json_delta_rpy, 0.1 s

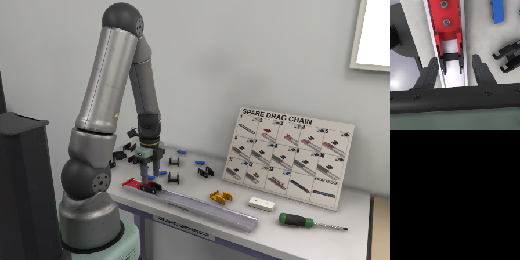R 386 64 62, 0 0 -100, 100 -4 0, 54. Base. Camera -469 -567 603, 83 45 -32, 48 -88 2

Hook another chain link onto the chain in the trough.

{"arm": {"position": {"x": 7.6, "y": 10.4, "z": 7.0}, "rotation": {"roll": 0.1, "pitch": 0.2, "yaw": -3.4}}}
